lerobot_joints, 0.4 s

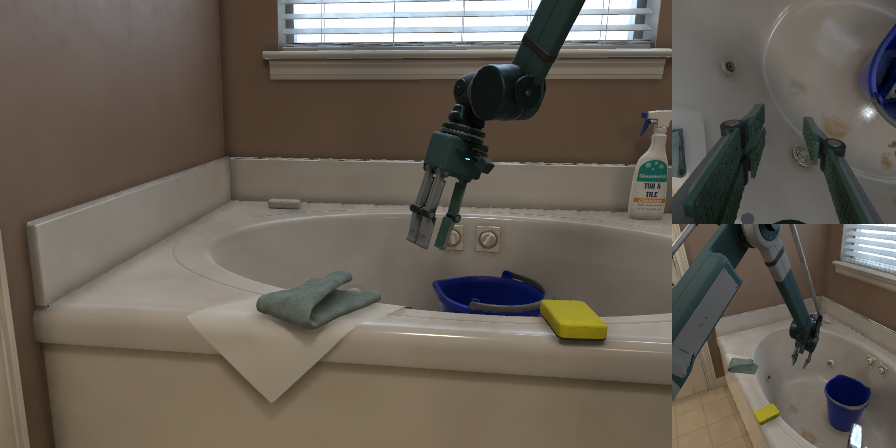R joints 15 55 147 15 87 -9, 917 -158 557, 12 24 -97, -10 -96 -25, 52. Torso joints 22. Camera 130 692 847, 78 -59 -23, -60 -80 0
{"j1.pos": 15.0, "j2.pos": 55.0, "j3.pos": 147.2, "j4.pos": 14.9, "j5.pos": 87.1, "j6.pos": -8.6, "grip.pos": 32, "t1.pos": 22.2}

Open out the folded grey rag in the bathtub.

{"j1.pos": 11.2, "j2.pos": 54.0, "j3.pos": 147.4, "j4.pos": 21.2, "j5.pos": 91.6, "j6.pos": -10.9, "grip.pos": 32, "t1.pos": 22.2}
